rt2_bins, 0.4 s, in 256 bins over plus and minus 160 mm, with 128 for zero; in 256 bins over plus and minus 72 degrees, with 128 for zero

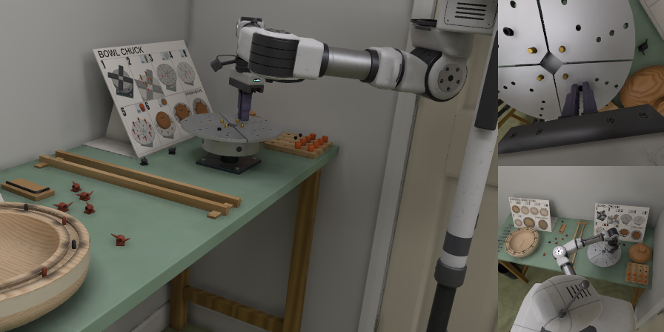R 713 -69 119, 0 0 -100, 81 -59 0, 8. Base. Camera 92 1239 468, 39 -86 -32, -90 -44 8

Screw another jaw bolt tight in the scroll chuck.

0 128 128 128 128 128 37 255 128 128 128
